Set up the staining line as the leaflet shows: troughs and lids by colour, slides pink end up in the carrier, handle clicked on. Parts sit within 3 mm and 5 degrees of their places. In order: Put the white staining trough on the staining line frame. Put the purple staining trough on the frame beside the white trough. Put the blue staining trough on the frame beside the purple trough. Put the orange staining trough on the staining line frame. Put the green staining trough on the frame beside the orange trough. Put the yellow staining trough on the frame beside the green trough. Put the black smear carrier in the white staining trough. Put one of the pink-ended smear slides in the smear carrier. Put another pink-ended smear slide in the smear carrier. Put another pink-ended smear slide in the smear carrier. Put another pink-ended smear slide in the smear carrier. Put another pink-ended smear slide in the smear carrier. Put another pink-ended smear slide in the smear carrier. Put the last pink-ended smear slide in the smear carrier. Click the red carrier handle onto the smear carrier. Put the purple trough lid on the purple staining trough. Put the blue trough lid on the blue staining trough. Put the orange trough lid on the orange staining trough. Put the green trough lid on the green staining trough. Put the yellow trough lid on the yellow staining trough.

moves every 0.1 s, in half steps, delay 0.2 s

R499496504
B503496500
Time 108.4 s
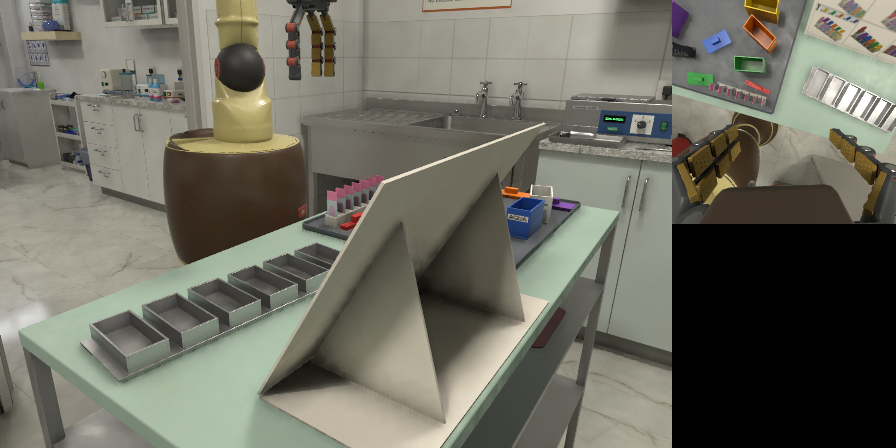C519 R489514487500600500468500405132e448406575

B510486500
B518476500
B520472501
B516478501
hold
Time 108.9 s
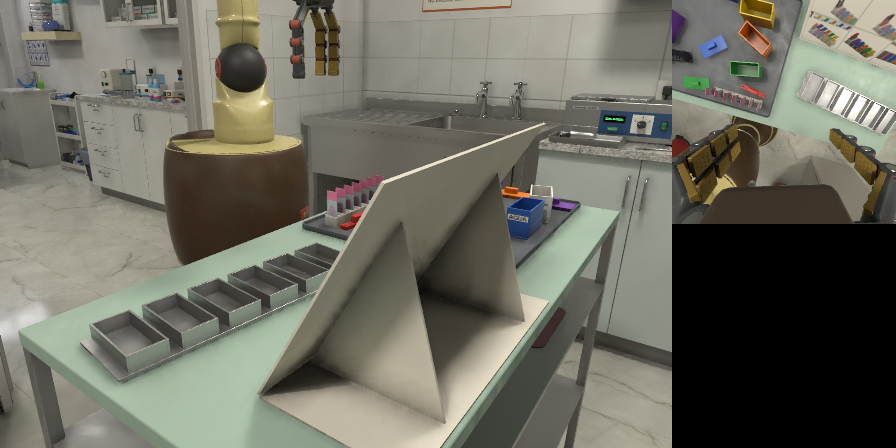C519 R493514477500600500468500405132e451407565

hold
hold
R498494506
hold
hold
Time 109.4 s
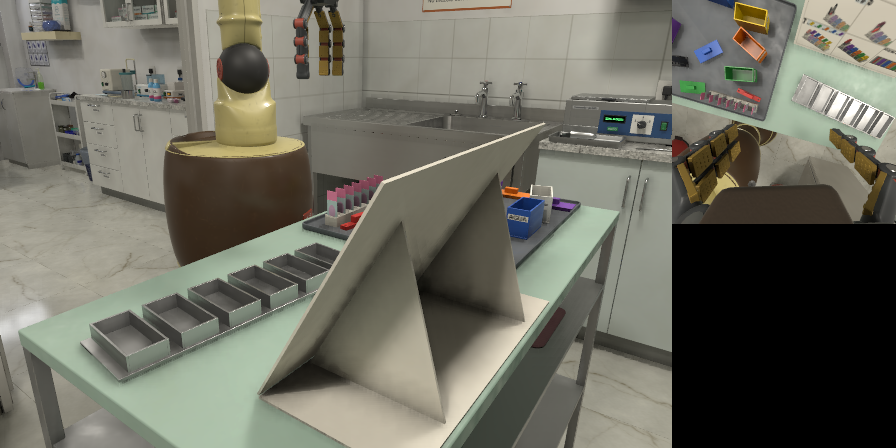C519 R493513476501600499469500405132e451406563

hold
hold
hold
hold
R499500502
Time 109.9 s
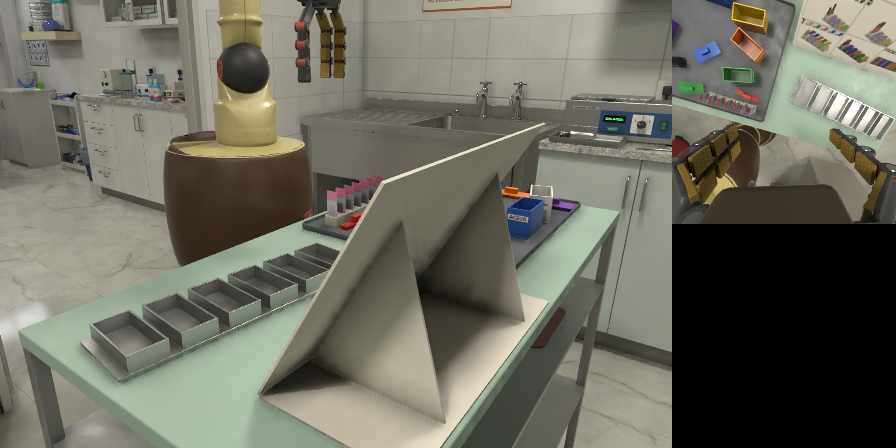C519 R494514474500600500468500405132e452406563

R500508500e502510494
R499522502e501526496
R499536504e501540496
R499546504e501544496
R499548504e502544494
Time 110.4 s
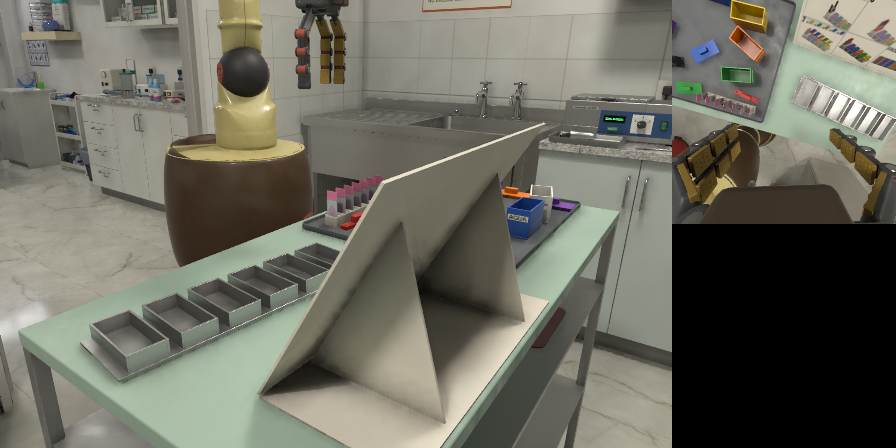C519 R494519474500600500468500405132e452411562

R499542504e501542496
R497538501e501542496
R497536501e501542496
R499536504e501542498
R499534504e501542498
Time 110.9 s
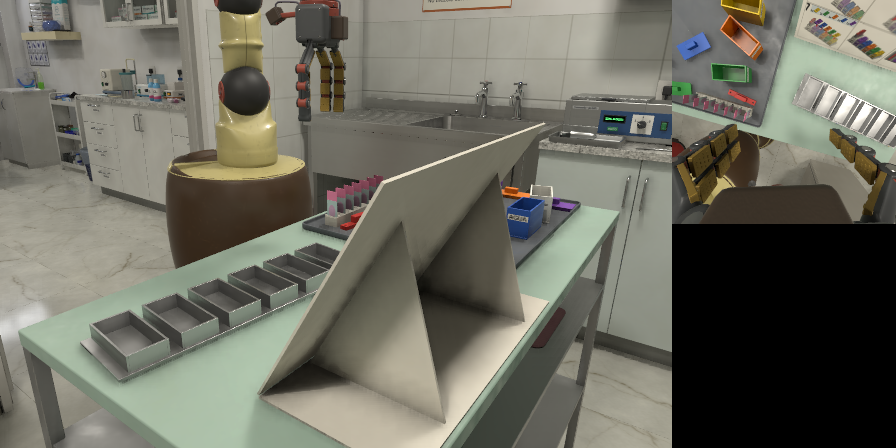C519 R494531474500600500468500405132e452423562

R499532504e501542498
R499520502e500536500
R499506502
hold
hold
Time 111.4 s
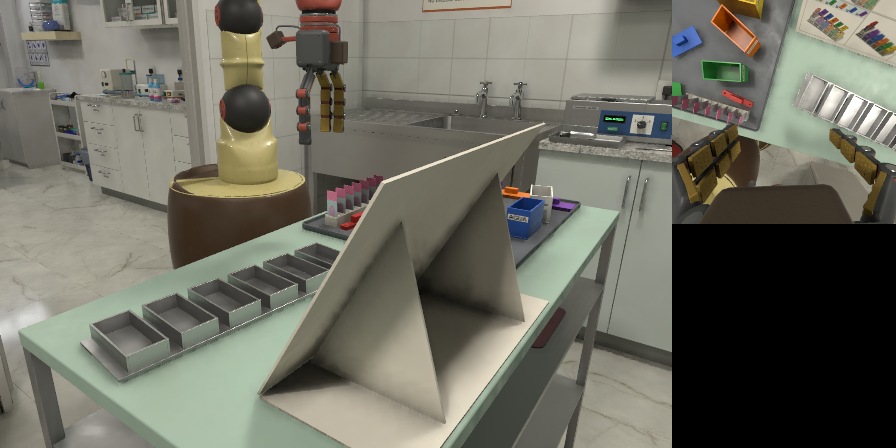C519 R494539474500600500468500405132e452432562

hold
hold
R510494508
R525492514500502500460
R553492523500510500460
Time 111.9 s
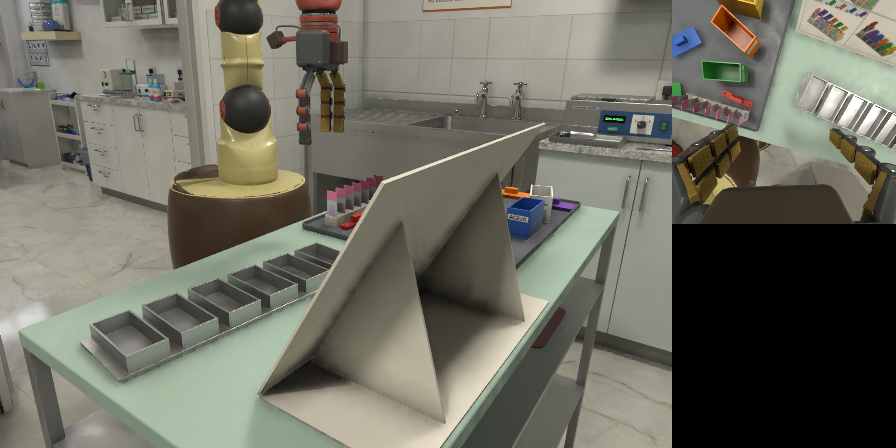C519 R494538474500600500468500405132e452431562

R577496533500520500460
R588498537500528500500
R590498538501534498500
R591496536501538498460
R590496538501538498460
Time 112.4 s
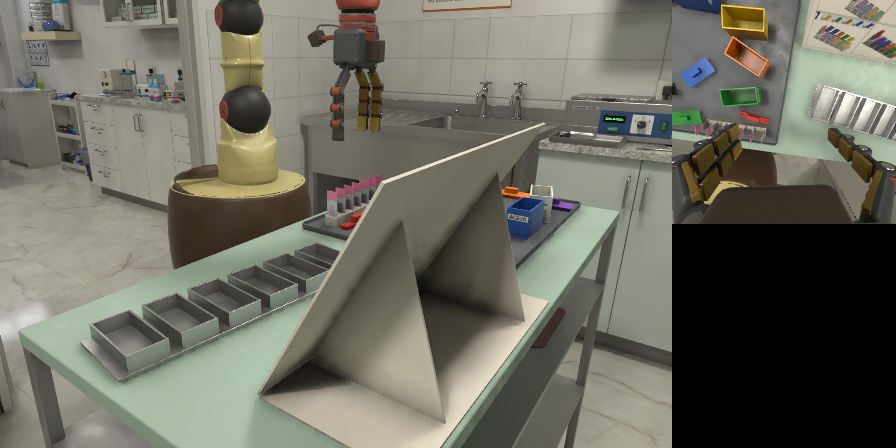C519 R515538482499600500450500414122e457432562

R592498539499536497460
R590498538499538497460
R591496536501538498500
R591496536501538498500
R593496537499538497500
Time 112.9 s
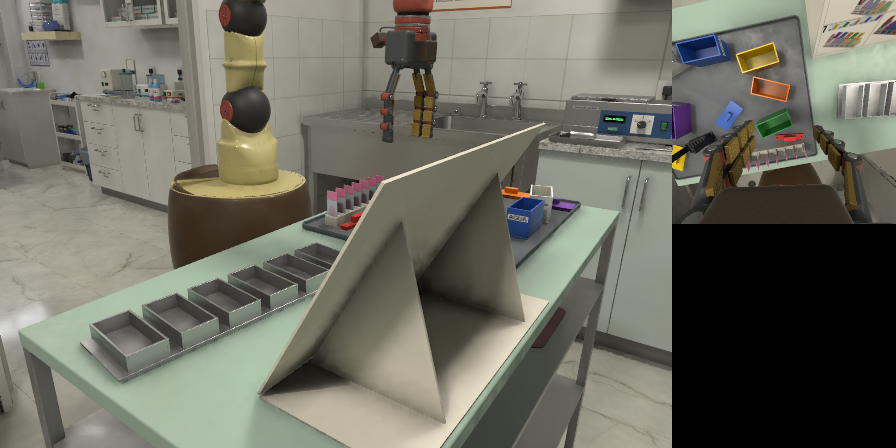C519 R539538492499600500423499437092e467434559

R590496538500538496500
R590498538501538496500
R591500536501538498500
R592502534501538498500
R591504536501536498500
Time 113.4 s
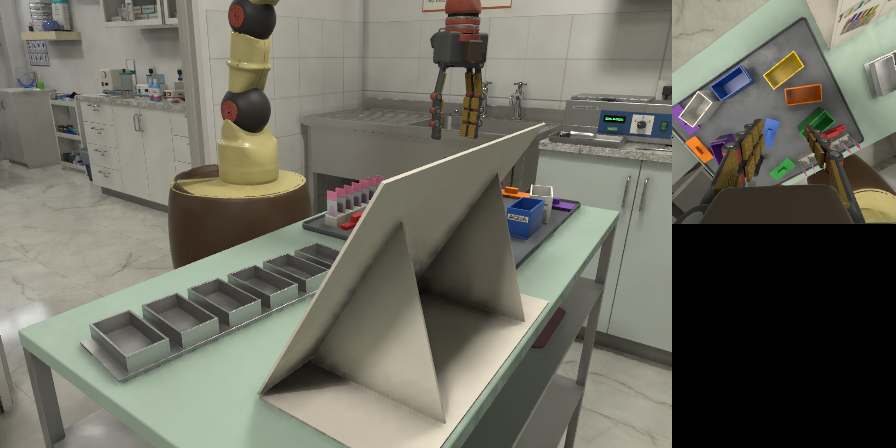C519 R565538502499600500405499468064e481439557

R588508537501536498500
R588514537499538497500
R587520535499538497500
R586524534501538498500
R584530531501538498500
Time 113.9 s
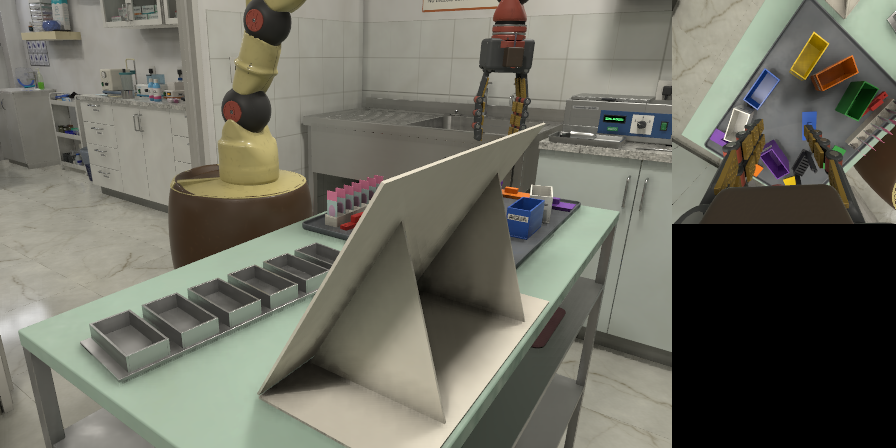C519 R589542512499600500400499503064e498447556

R583538531499538497500
R574548530499534497500
R562554527499530497500
R544554520501520498500
R524550510501510496500
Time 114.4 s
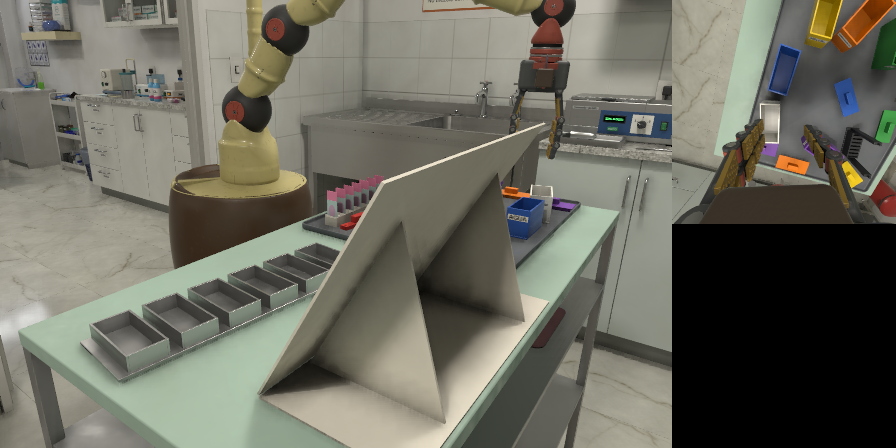C519 R611554520499600500406499535064e515460556

R508536501
R498522499
R496508499
R496502499500500500500
hold
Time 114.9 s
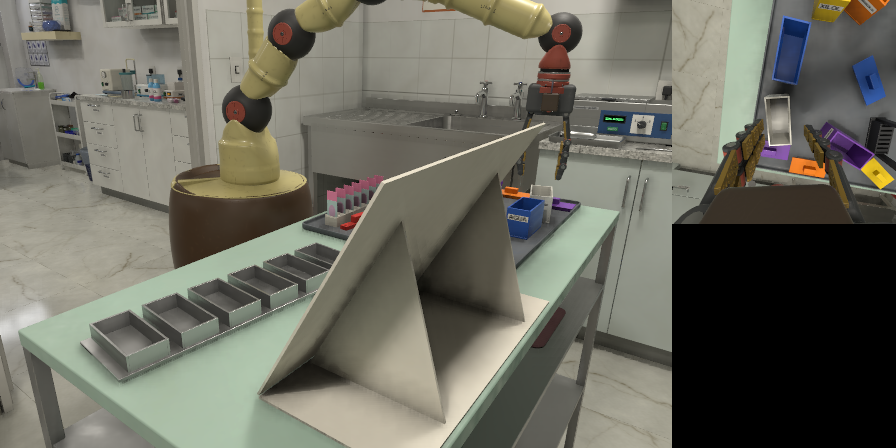C519 R615563522500600501408500539064e519464555

hold
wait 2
R496494499
R494494498
R494494498
hold
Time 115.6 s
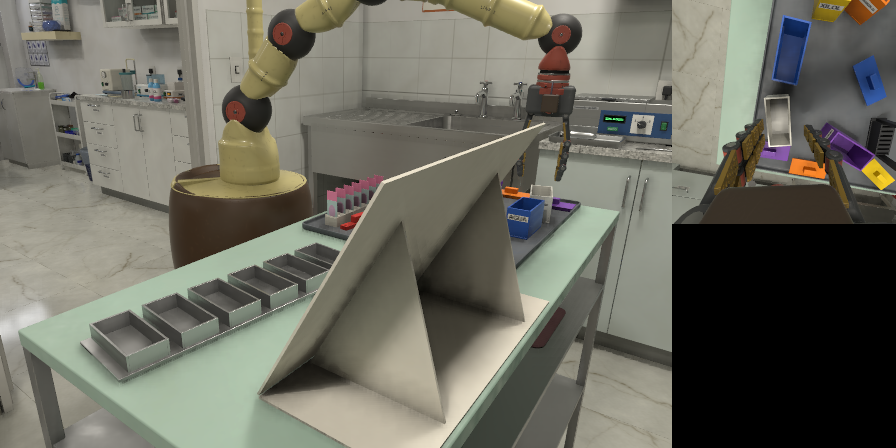C519 R615563521500600501408499539064e519464555

hold
hold
R501504498
R504510495499500497500
R506518491499498497500
R506522491
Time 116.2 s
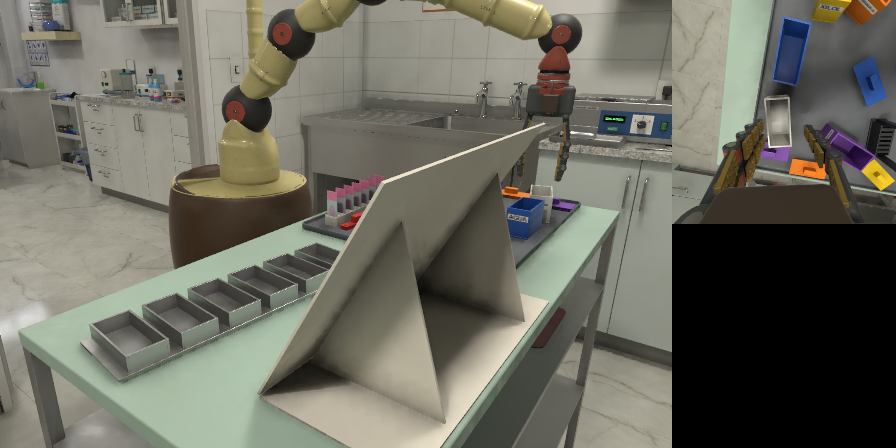C519 R615564521500600500408500539064e520464555

R504526495
R501526496
R498524499
R498522499
R497516501
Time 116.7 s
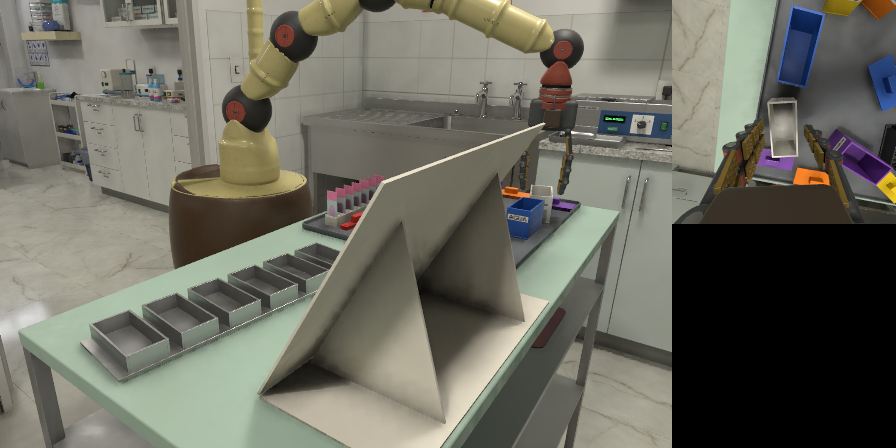C519 R616572520500600500408500539064e522468554

R496510499
R496504499
hold
hold
R497496501500498500473
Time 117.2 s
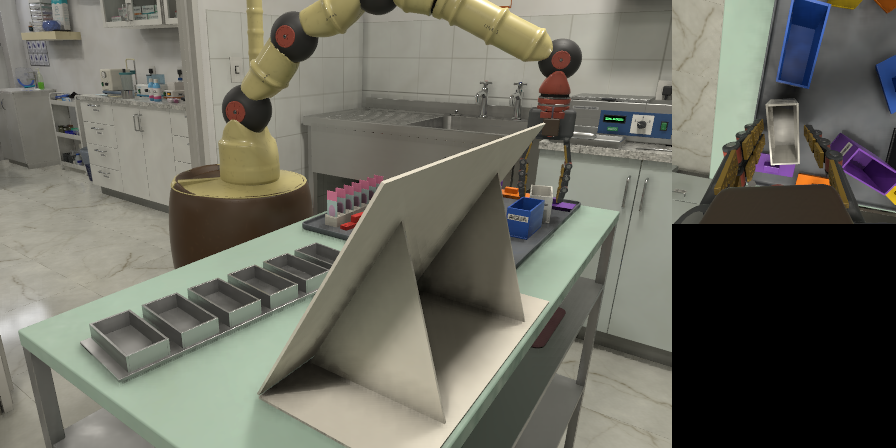C519 R616575519501600500408501539064e523469553

hold
hold
hold
hold
hold
hold
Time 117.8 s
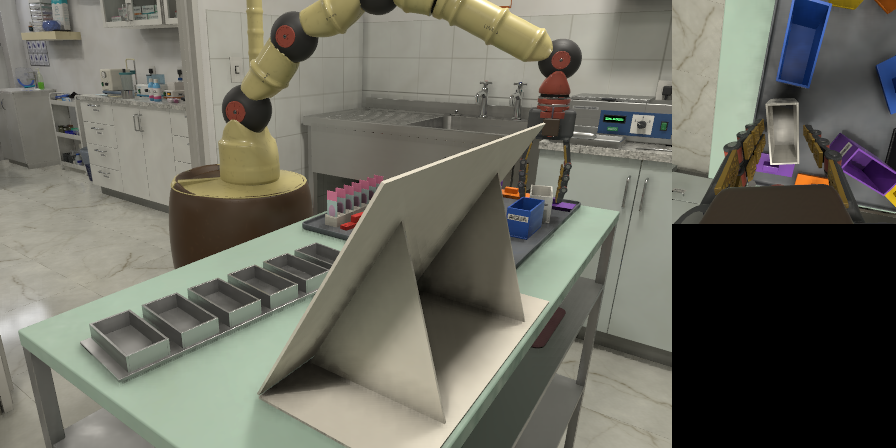C519 R616575520500600500407500538056e523469554

hold
hold
hold
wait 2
R498482499
R498466499
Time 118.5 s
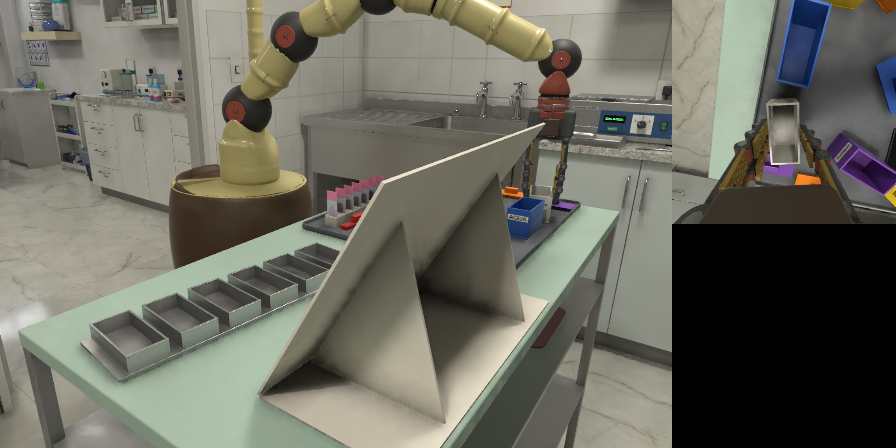C519 R616575520500600500407500538045e523469553

R498442499
R496428499
R491428494
R480442490
R454454475500494500500
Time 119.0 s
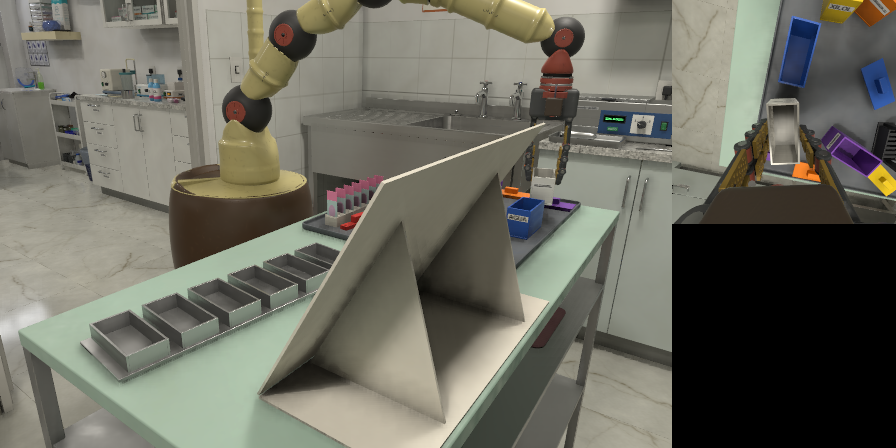C519 R616561519501600500407501538045e519464554

R430458459501486498500
R410468449501478498500
R405478447500474500500
R405490447500474500500
R407496446500474500500
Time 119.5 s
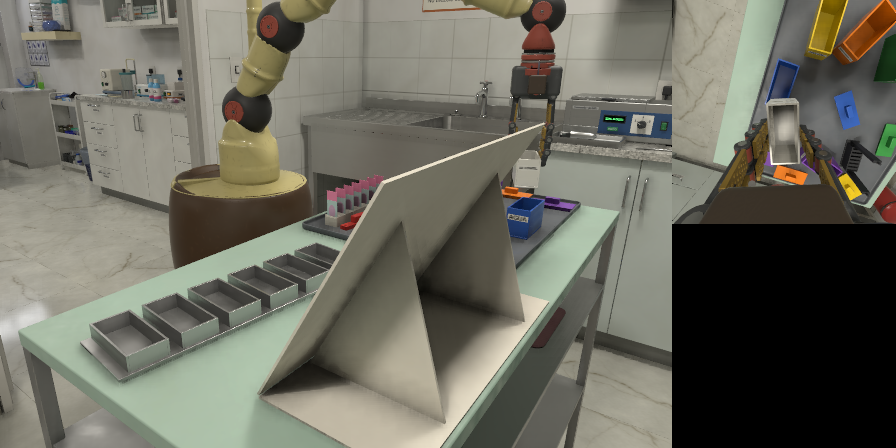C519 R598552509503600500403503524045e505453553

R407498446500472500500
R405496447500472500500
R404496449500474500500
R406494450498474499500
R407496448498472499500
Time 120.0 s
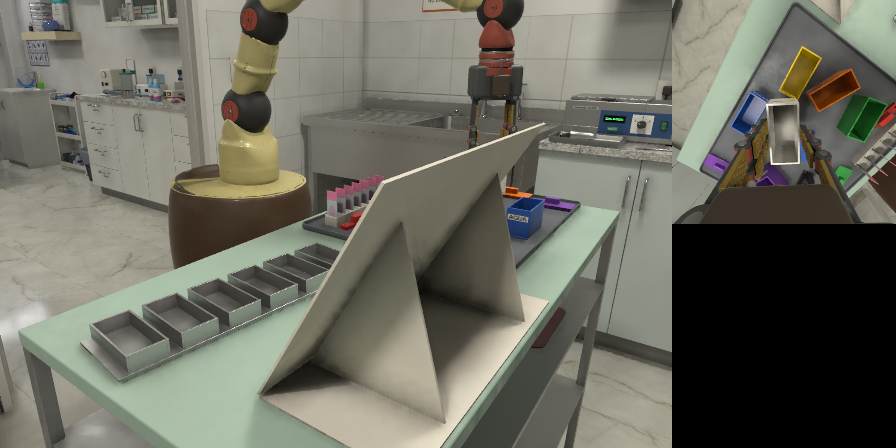C519 R573552494504600501400504499045e489445550

R407496448498472499500
R407496448500474500500
R406496450500474500500
R406496450498472499500
R406496450498472499500
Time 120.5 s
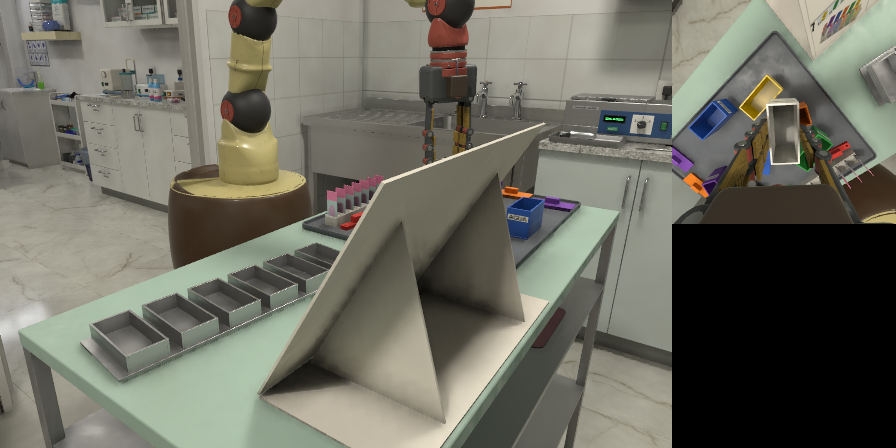C519 R548552479506600502404506473045e476441547

R406496450498474499500
R408496450498474499500
R408496450498472499500
R408496450498472499500
R408504450498474499500
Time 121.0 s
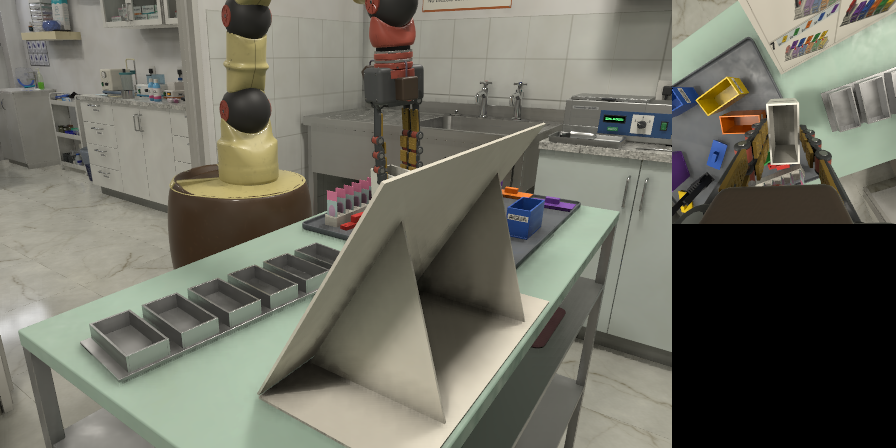C519 R523552465508600503414508449045e466440544

R410512451496474499500
R415522453496478499500
R426530460497482501500
R448540473499488502500
R471542486
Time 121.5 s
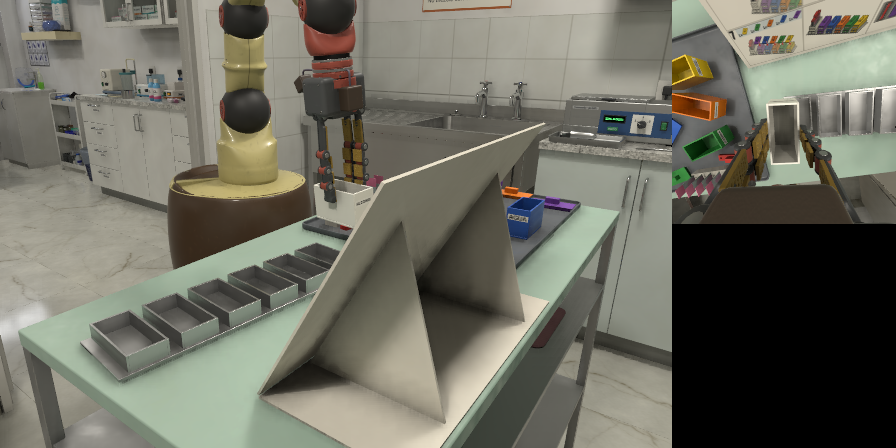C519 R500557452509600503428509432045e460442537

R486532497
R495518502
R499508504498500499500
hold
hold
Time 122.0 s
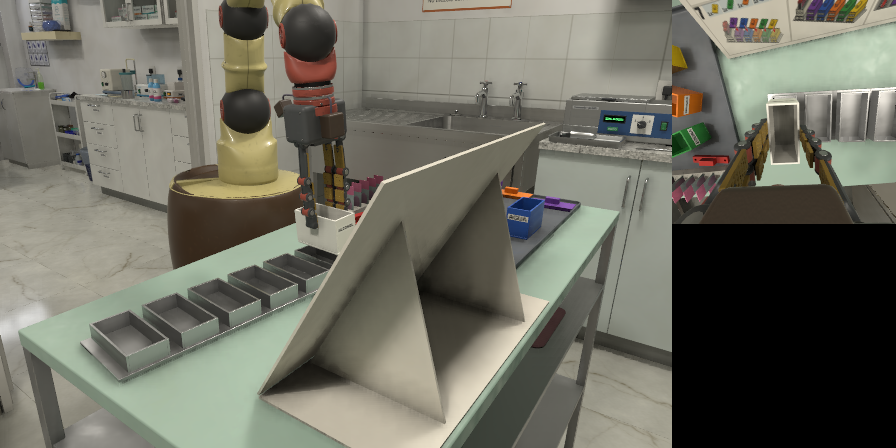C519 R496566449509600503429508430045e460444533

hold
hold
hold
R502496507
hold
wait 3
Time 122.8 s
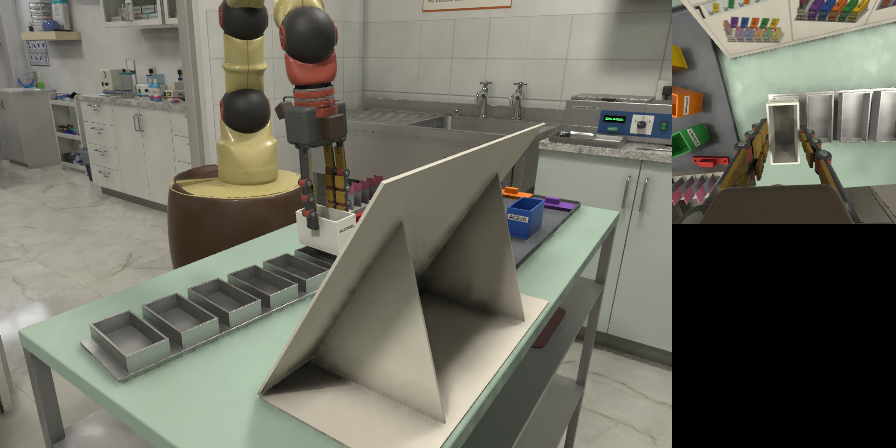C519 R496566450509600503429508430045e460444534

R498500499500498500500
R497504497
R498508499
R497508501
R499506504
R499502504
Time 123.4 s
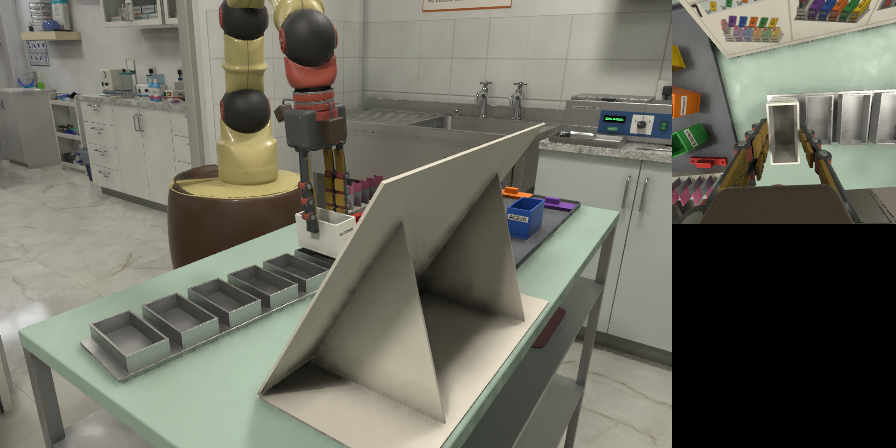C519 R496568449509600503430508429045e460445532

R497500503
R495500502
hold
R497498503497500501500
R500500504497498507500
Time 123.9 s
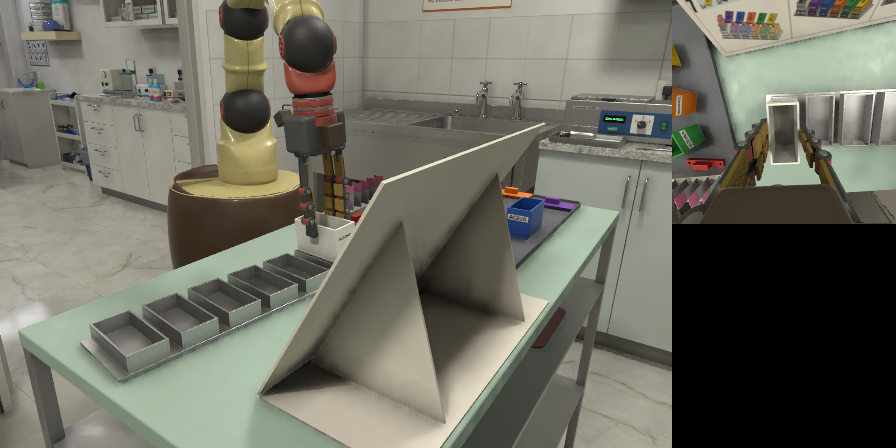C519 R495569449509600503430508429045e460445532

R505502504495498513500
R507510505496500511500
R505514504498500506500
R501516503499500502500
R499514502
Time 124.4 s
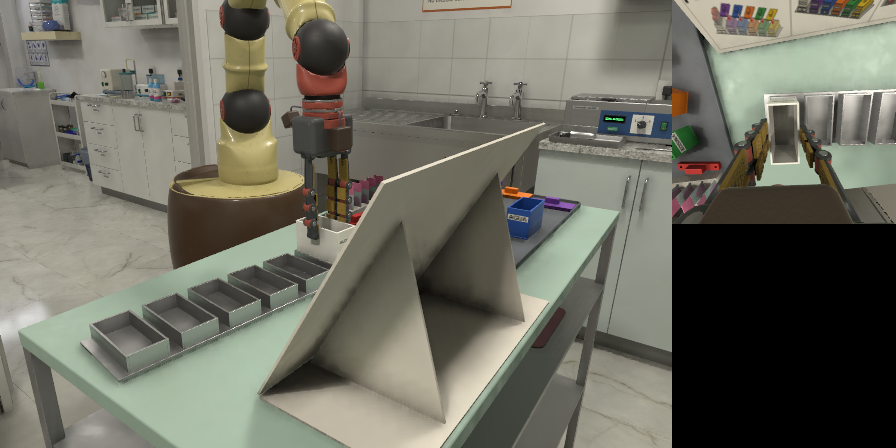C519 R497571450501600500430501429045e463446532

R499510504
R499504504
hold
R499498502
hold
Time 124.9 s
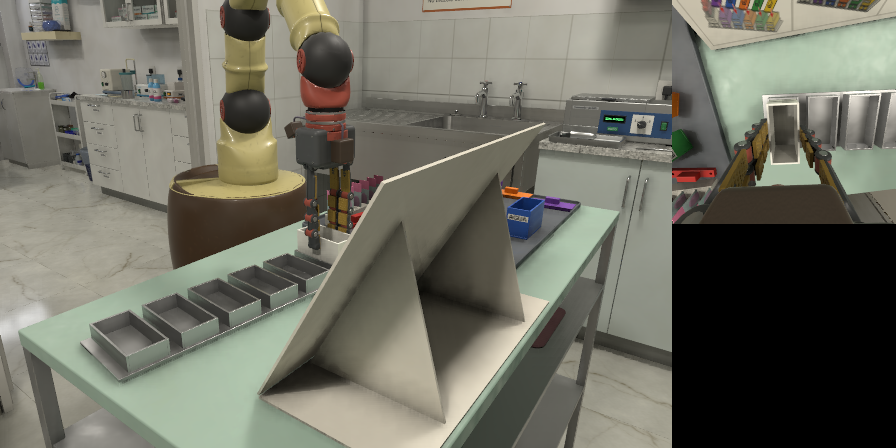C519 R497575450501600500430500429045e463447531

hold
R499498502500500500515
R499498502500500500510
hold
hold
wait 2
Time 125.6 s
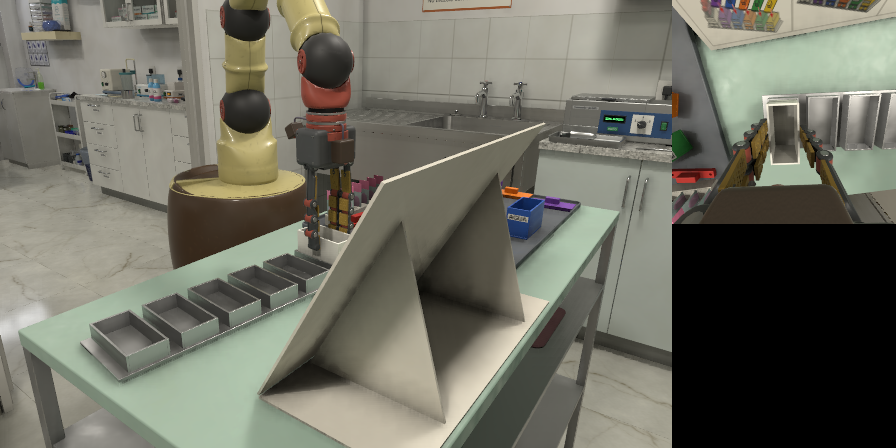C519 R497575449501600500430500429054e464447530

hold
hold
R499482504
R502466507
R517450522
R535442542500502500509
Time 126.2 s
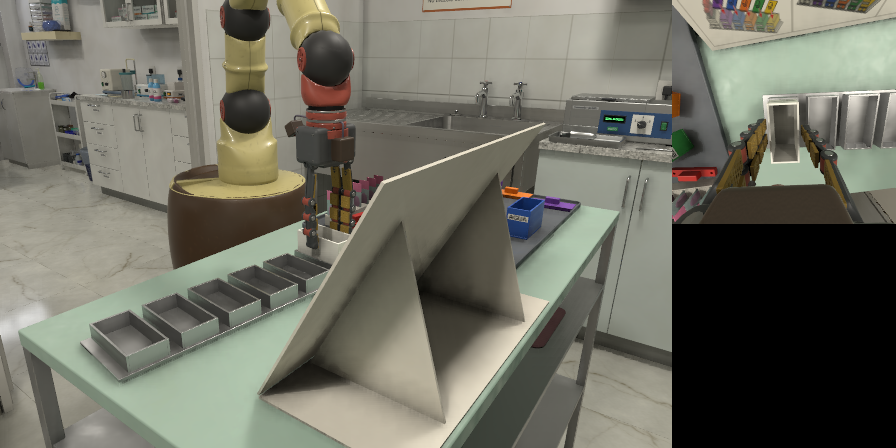C519 R497572450501600500430500429055e463446532

R554446560500504500500
R564458571500504500500
R570472577502506501500
R572480578502506501500
R572488578501506498500
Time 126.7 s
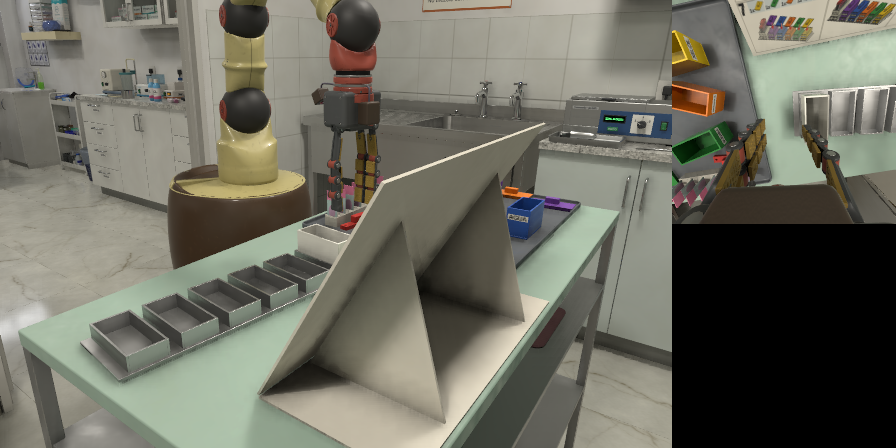C519 R512561466500600499427500431064e465440545

R572494578501506498500
R572496580
R573496581503504499500
R573496581503506499500
R572498580501506498500
